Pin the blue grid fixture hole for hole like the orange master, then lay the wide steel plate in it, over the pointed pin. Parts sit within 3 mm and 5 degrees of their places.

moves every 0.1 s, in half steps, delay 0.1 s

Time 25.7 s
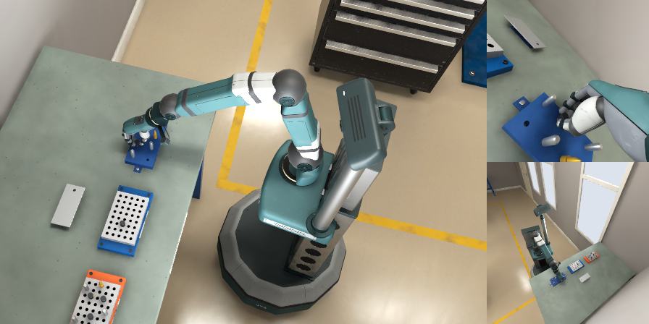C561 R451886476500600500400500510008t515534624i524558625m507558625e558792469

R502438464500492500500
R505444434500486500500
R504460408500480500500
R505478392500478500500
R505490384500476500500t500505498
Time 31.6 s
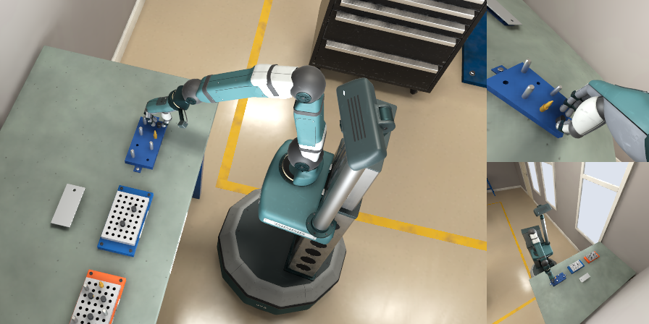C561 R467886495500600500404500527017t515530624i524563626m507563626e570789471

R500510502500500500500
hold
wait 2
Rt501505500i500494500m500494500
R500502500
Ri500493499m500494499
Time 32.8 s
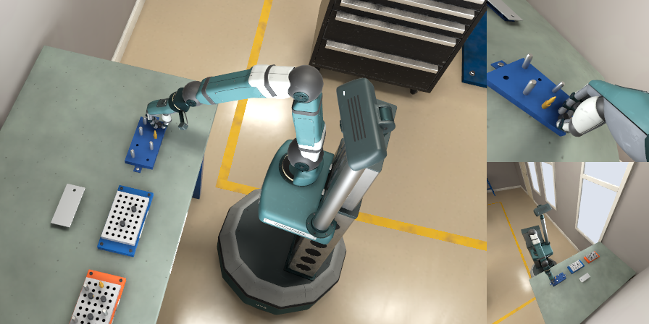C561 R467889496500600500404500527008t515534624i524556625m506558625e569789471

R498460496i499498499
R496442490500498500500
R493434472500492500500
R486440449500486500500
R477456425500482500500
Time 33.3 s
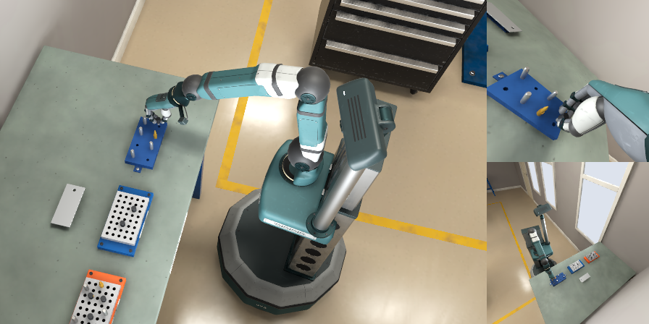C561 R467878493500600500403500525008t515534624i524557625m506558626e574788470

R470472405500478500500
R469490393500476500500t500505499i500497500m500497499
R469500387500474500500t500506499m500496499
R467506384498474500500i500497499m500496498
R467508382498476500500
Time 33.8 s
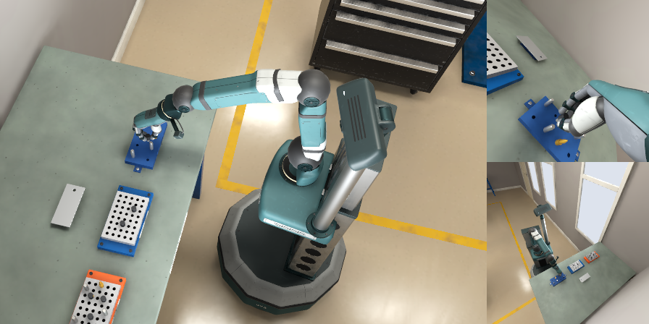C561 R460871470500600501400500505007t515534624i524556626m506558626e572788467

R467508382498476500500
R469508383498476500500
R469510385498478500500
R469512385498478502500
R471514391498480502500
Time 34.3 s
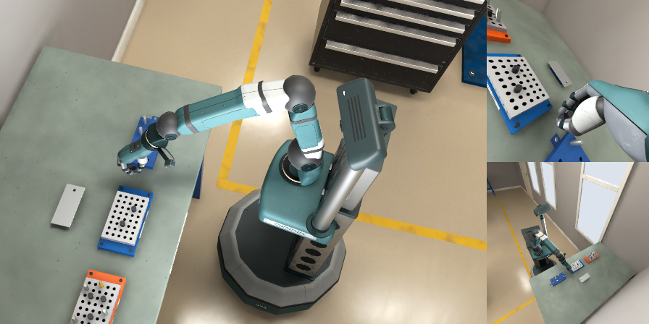C561 R452873442500600501401501484007t515534624i524556625m506557625e562791463

R474516403498484500500
R481518423498488500500
R488522447498492502500
R493520470500496502500
R497516486500498500500
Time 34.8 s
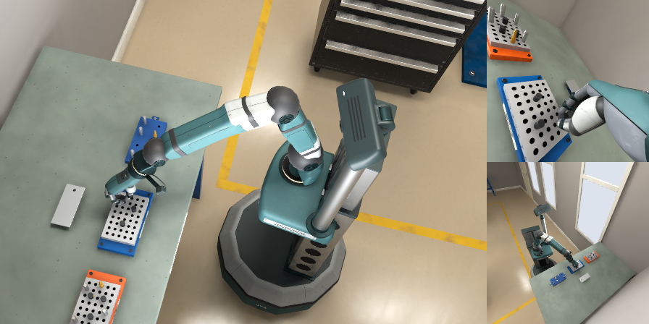C561 R446877421500600500404500471007t515534624i524556625m506557625e553795457

R500510494
hold
hold
R500500500
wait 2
R500502500
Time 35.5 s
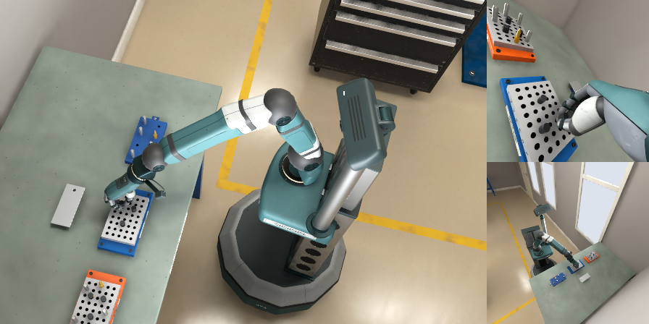C561 R446880419500600500405500470007t515534624i524556625m506557625e551796456

R500506500
R502510500
R502514500
R500518500
R500516500
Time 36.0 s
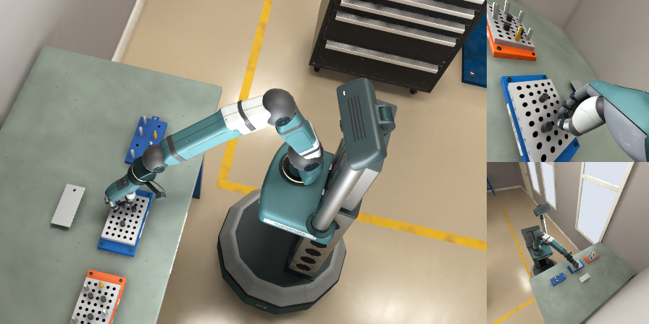C561 R446882419500600500405500470007t515534624i524556625m506557625e551796456

hold
hold
hold
R500500500t500503499i499499500m500498500
Rt500499500i500499500m500499500
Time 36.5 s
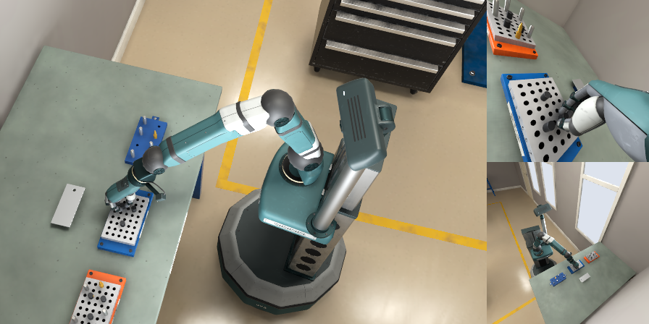C561 R446884419500600500405500470007t515534624i524556625m506557625e550796455

Rt500498500i500502500m500502500
Rt500496500i500504500m500504500
Rm500503500
Rt500499500i500502500
Ri500502500m500501500
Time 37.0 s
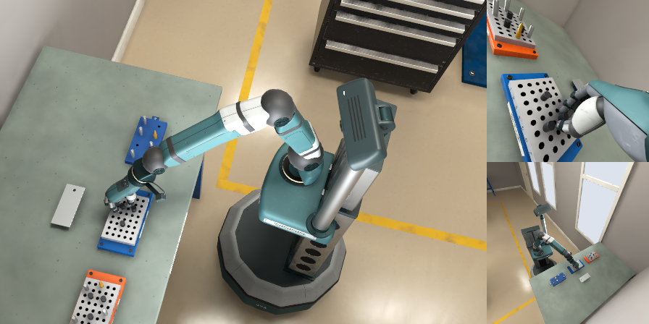C561 R446884419500600500405500470015t515531624i524560625m506561626e550796455

Ri500502500
R500492502
R500480502
R501472514500502500500
R503472534500506500500
R505480562500512500500
R506484586500516500500
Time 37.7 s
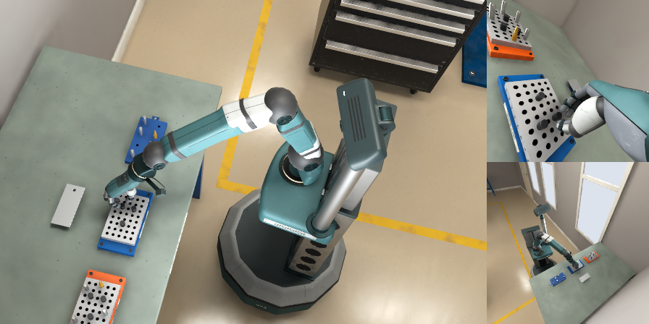C561 R446879422500600500404500472016t515531624i524562625m506562626e552795457

R507490604500520500500
R507494614500522500500
R507498616500522500500
R507500616500522500500
R507506604502520500500
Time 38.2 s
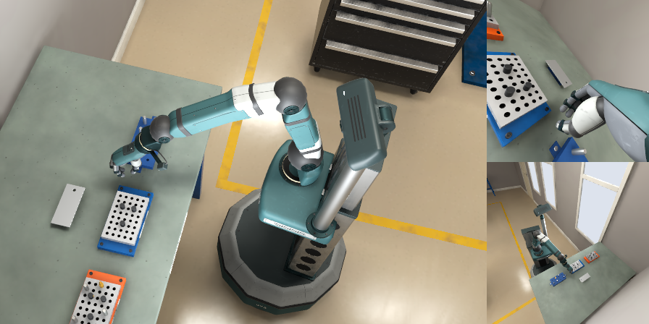C561 R448877447500600500401500489016t515531624i524562625m506562626e558792463

R506510586502516500500
R503520560500512500500
R501528534
R501530516
R502522506
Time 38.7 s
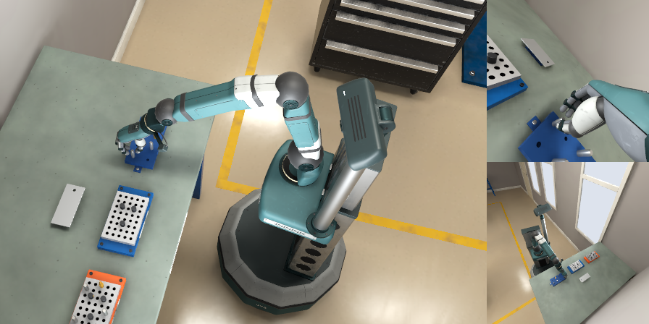C561 R449881465499600500400499502016t515531624i524562625m506562626e559792467

R500512502
R500504502500500500500
hold
R500500500
hold
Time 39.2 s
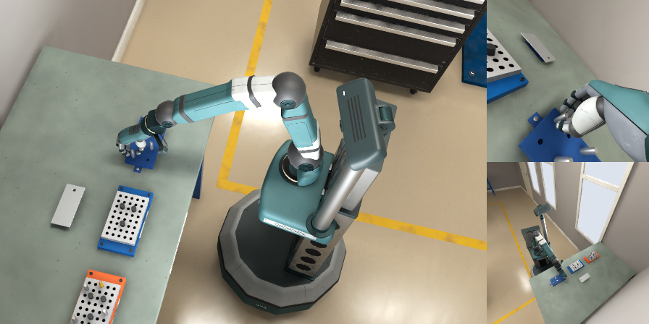C561 R449884466500600500400500502016t515531624i524562625m506562626e557792467

Rt500505500i500495500m500494499
hold
Rt500505500i500494500m500494500
Rt500505500i500494500m500495500
Rt501500500i500494500m501500500
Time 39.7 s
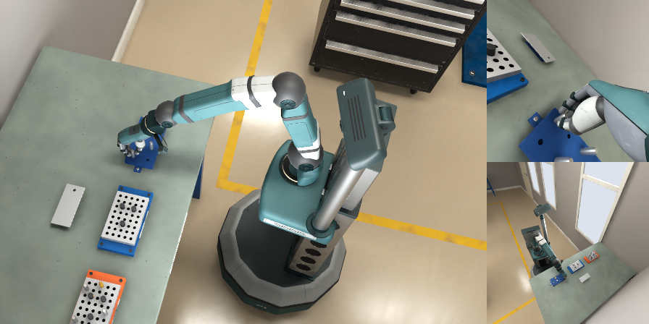C561 R449884466500600500400500502006t515535625i524557626m506556626e557792467

Rt500502499i499498499m500499499
Rt501507497i499498498m500497498
Rt501506498i499500499m499498499
R502492500
R502478500t500504499i499498499m500498499
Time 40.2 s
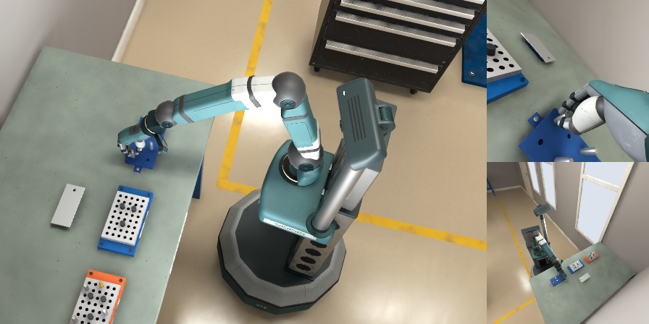C561 R449884466500600500400500502004t515536624i524556626m506555625e557792467

R500468492500498500500i499497499
R499464478500494500500
R496468454500490500500
R495472430500486500500
R494476408500482500500
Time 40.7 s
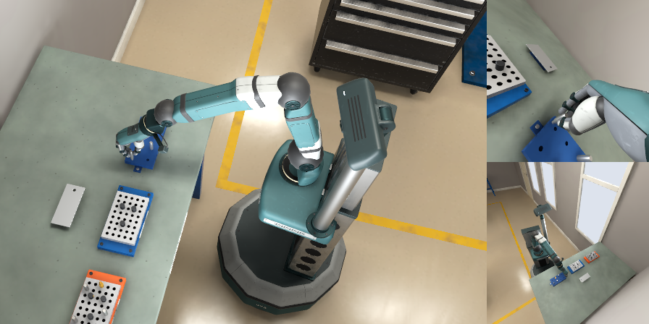C561 R449876459499600500400499497004t515536624i524556626m506555625e560791466

R495480394500478498500
R495482386500478500500t500505499
R493484384500478500500
R495482382498478500500t500506498i499496499m500497499
R495484382498478500500
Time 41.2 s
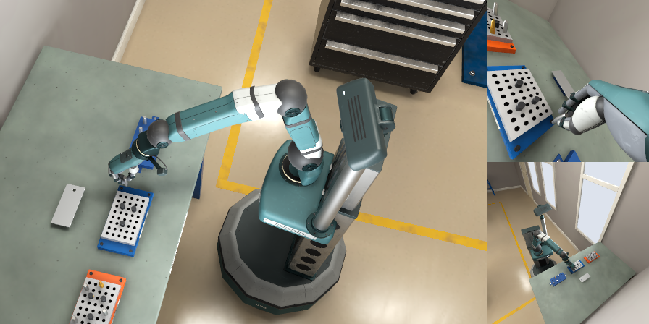C561 R447871433500600501402500478004t515536624i524556626m506555625e558792461

R495486380498478500500
R495490382500480500500
R495498390498482500500
R496510404498484502500
R499522428498488502500
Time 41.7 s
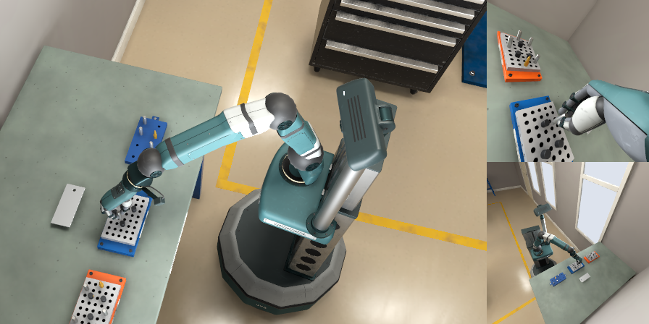C561 R446869404500600500408500461004t515536624i524555626m507555625e551796453

R500528456
R501526478500498500500t500505499i500497499
R500520492t500504499i500498499m500498499
R500512498500500500500
hold
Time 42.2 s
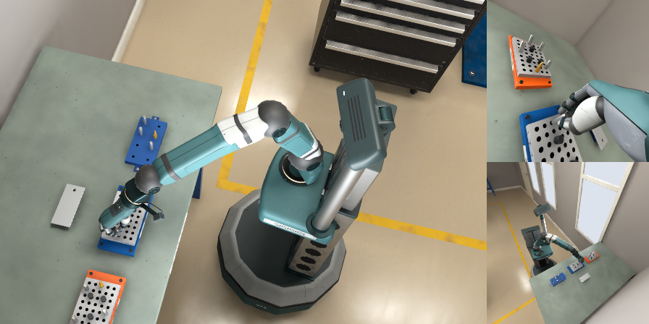C561 R446875396500600500410500457004t515536624i524555626m507555625e547799448

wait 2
R502500500
R502502500
R500506500
R500512500
R500518500
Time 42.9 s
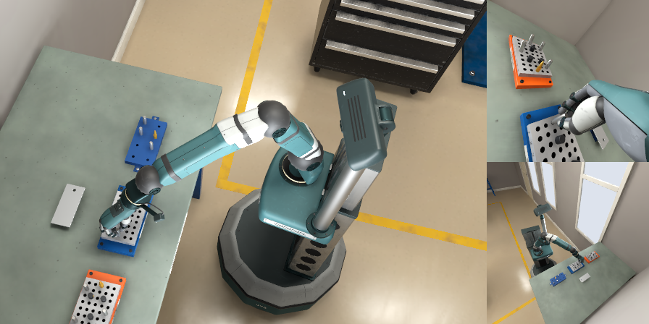C561 R446876396500600500410500457004t515536624i524555625m507555625e547799448

R500520500
R500512500t501505499
hold
Ri499497499
Rm499497499
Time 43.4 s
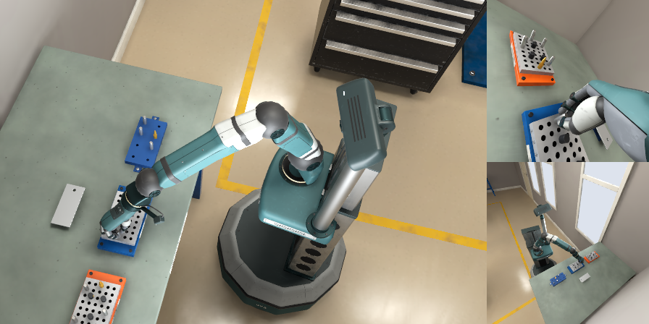C561 R446879396500600500410500457004t515536624i524555625m507555625e546800448

R500500500t500504499i499498499m499498499
Rt500501500i500499500m500499500
Rt500499500i500501500m501501500
Rt500497500i500503500m501504500
Rt500495500i500506500m500506500
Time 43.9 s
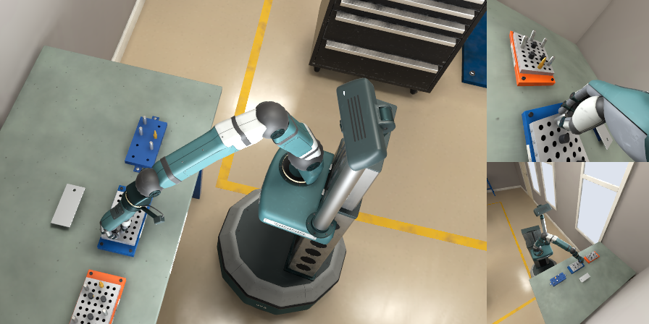C561 R446879396500600500410500457005t515536625i524556626m506556625e546800448

Rt500495500i500507500m500507500
Rt500498500i500504500m500504500
hold
R500498500
R500486502
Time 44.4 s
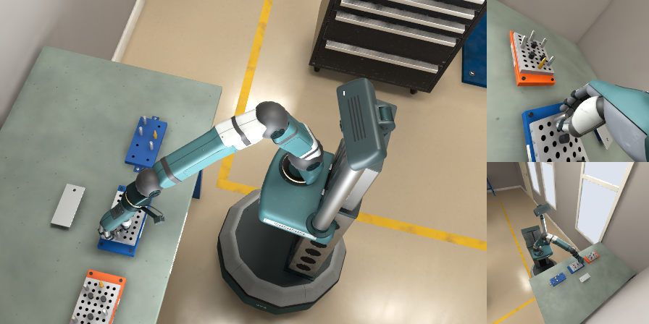C561 R446879396500600500410500457016t515531625i524563626m507563625e546800448

R502472504
R505466520500502500500
R510470540500506500500
R515480569500510500500
R520488589500514500500
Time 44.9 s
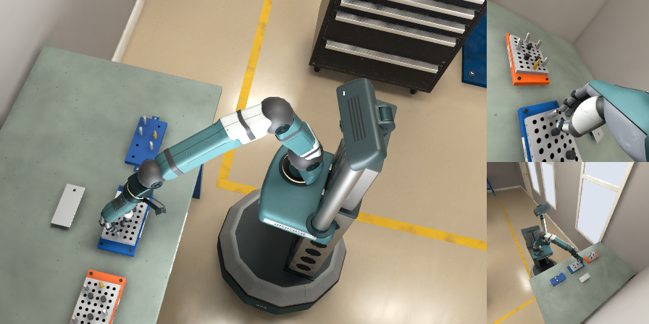C561 R447873401500600500408500460016t515531625i524563626m507563625e549797450

R523496605500518500500
R525502611500520500500
R525506613500520500500
R525508615502520498500
R525508617502522498500
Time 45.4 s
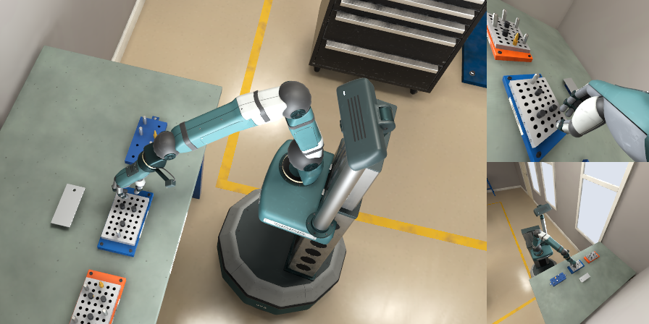C561 R453873428499600499403499475016t515531625i524563626m507563625e560792459

R523508617502522500500
R523508619500524500500
R525508617500524498500
R523510615502524498500
R521514609502522500500
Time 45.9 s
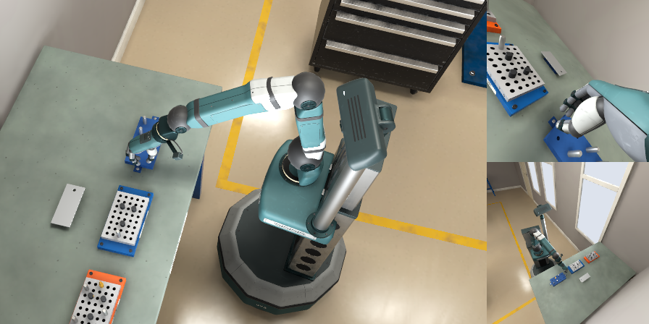C561 R459875456500600499400500496016t515531625i524563626m507563625e569789465

R518518591502520500500
R515522571502514500500
R508528544502508500500
R503532522
R502526510500502500500
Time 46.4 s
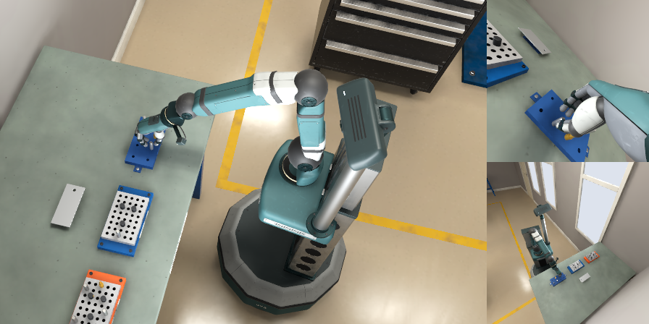C561 R463881473499600500400499509016t515531625i524563626m507563625e571789468

R502516504
R500508502
hold
hold
hold
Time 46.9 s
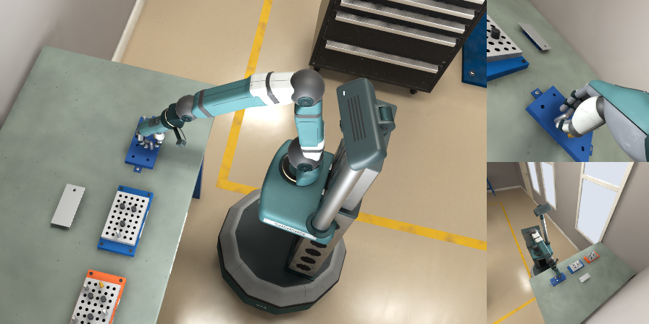C561 R463884474499600500400499509016t515531625i524563626m507563625e569789468

Rt500506500i500494500m500495500
R500498502
Rt500506500i499494500m500495500
Rt500505500i499494500m500495500
Rt500500499i500497500m500495500
Rt500504498i500498499m499499499
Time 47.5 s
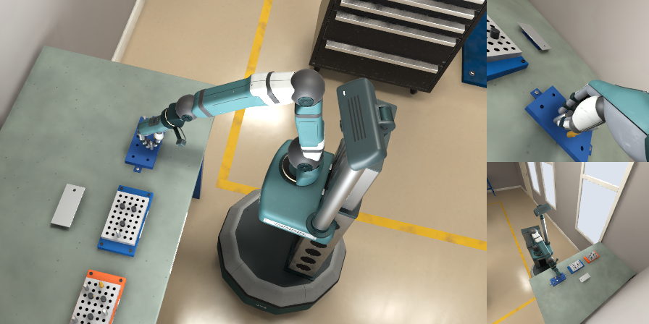C561 R463884474499600500400499509005t515536625i524556626m507557626e570789468

Rt501509497i499497498m499499498
Rt501508498i499498499
R500492500i499497499m500498499
R500480500
R498468494500498500500i499495498
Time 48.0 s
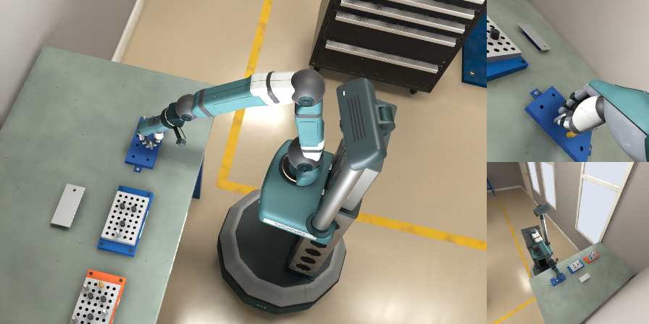C561 R463883474499600500400499509004t515538624i524557626m506557625e570789468

R495462484500496500500
R488462465500492498500
R479468441500486500500i499496499
R471476421500482500500
R468482405500480500500t500506498
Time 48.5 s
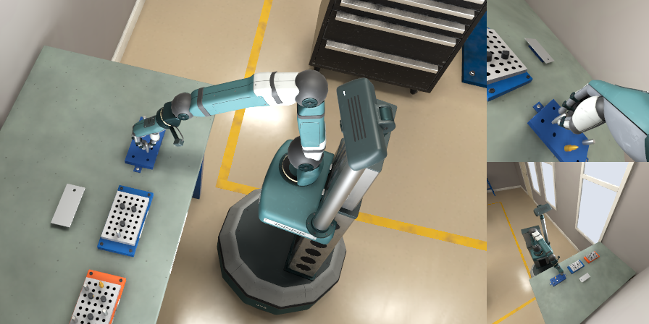C561 R460874465500600500400500502004t515538624i524556626m506557625e571789467

R464486398500478500500
R463490394500478500500
R465492392498480500500
R465492392498480500500
R465492392498480502500
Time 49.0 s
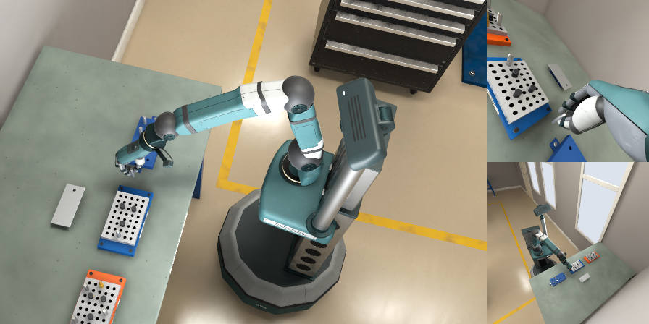C561 R451871440500600500401500483003t515538624i524556626m506557625e563791463

R465492392498482502500
R465494392498482500500
R465498394500484500500
R466504404498486502500
R474510417498488502500
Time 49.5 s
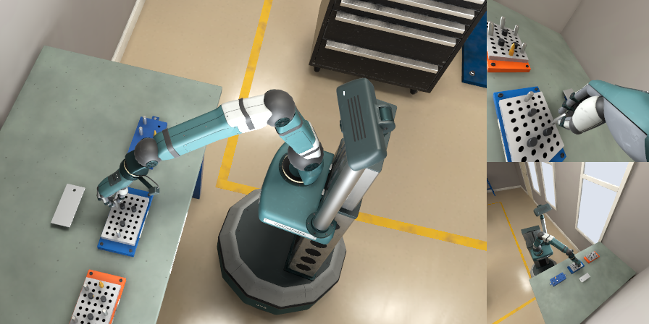C561 R442870414500600501405501467003t515538624i524556626m506557625e550796455

R481516437500490500500
R488522461
R495522482498498502500
R500518492
R502510496
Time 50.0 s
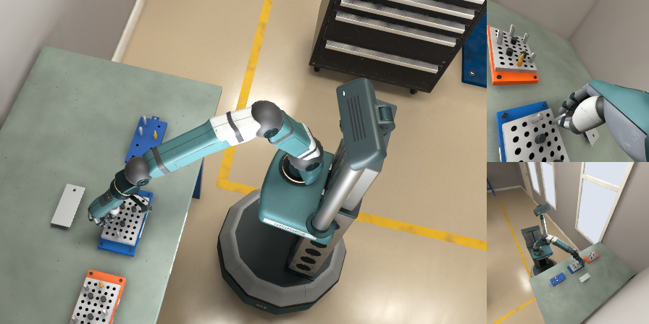C561 R438874402500600500407500462003t515538624i524556626m506557625e543801449

hold
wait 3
R500500500
R498502500
R498508500
R500512500
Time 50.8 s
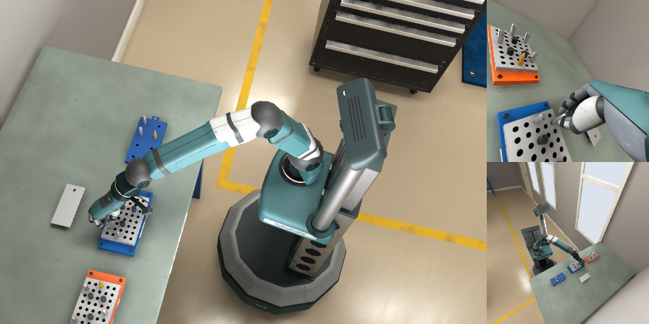C561 R438876402500600500407500462003t515538624i524556626m506557625e543801449

R502516500
R500518500t502506499i499495498
R500514500
hold
hold
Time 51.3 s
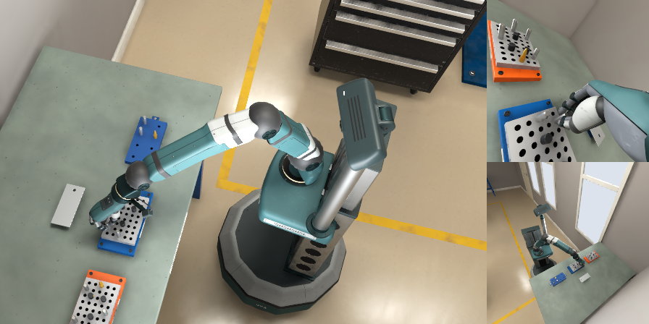C561 R438879402500600500407500462003t515537625i524555625m506556625e542802449

hold
Rt501505498i499497499
Rt500502500i500499500m500499500
Rt500499500i500501500m500501500
Rt500497500i500503500m500503500
Rt500495500i500506500m500506500
Rt500494500i500507500m500507500
Rt500496500i500504500m500503500
